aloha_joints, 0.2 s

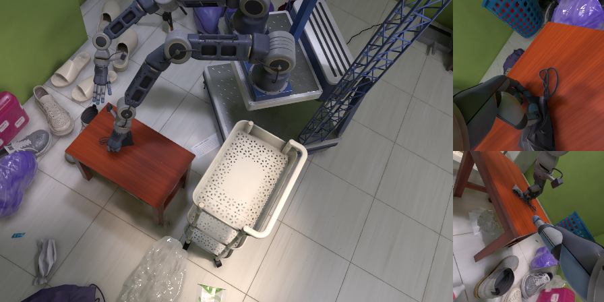R joints 29 103 62 47 -29 43 -83, 830 -99 373, 2 10 -99, 36 93 10, 27, tips 47 87 62, 22 122 80, 4 131 84, -14 119 85. L joints -19 88 -32 65 12 15 57, 829 170 349, -7 -7 -99, -68 -72 10, 6, tips 14 -25 91, 15 -51 92, 5 -37 62, -8 -34 56. Torso joints 257. Camera 794 878 1842, -25 -35 -90, -95 28 16
[-0.329, 1.539, -0.550, 1.135, 0.201, 0.255, 0.997, 0.07, 0.014, -0.025, 0.091, 0.015, -0.051, 0.092, 0.005, -0.037, 0.062, -0.008, -0.034, 0.056, 0.510, 1.793, 1.078, 0.824, -0.504, 0.755, -1.456, 0.33, 0.047, 0.087, 0.062, 0.022, 0.122, 0.080, 0.004, 0.131, 0.084, -0.014, 0.119, 0.085, 0.257]

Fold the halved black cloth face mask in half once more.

[-0.335, 1.538, -0.550, 1.143, 0.203, 0.252, 0.999, 0.10, 0.014, -0.021, 0.091, 0.015, -0.046, 0.092, 0.005, -0.037, 0.063, -0.008, -0.034, 0.056, 0.510, 1.792, 1.078, 0.824, -0.504, 0.755, -1.456, 0.33, 0.047, 0.087, 0.062, 0.022, 0.122, 0.080, 0.004, 0.130, 0.085, -0.014, 0.121, 0.082, 0.257]
